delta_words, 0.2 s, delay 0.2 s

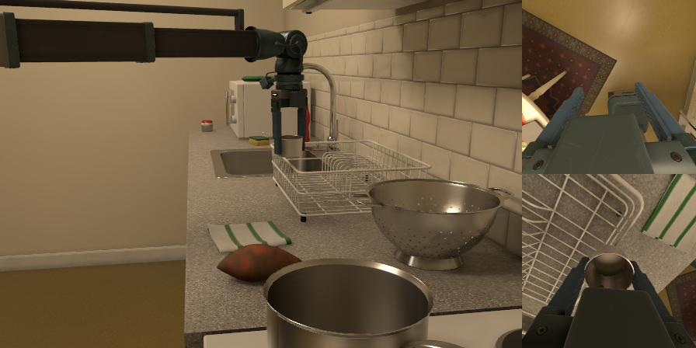R 67 197 1174, 1 100 0, -81 1 -59, 61. L -1076 196 1416, 0 100 0, 99 0 14, 80. Camera 361, 0 22 98, 100 1 0

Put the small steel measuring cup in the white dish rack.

R right 64 up 1 near 40 cw 25 close 10 L right 0 tipaway 0
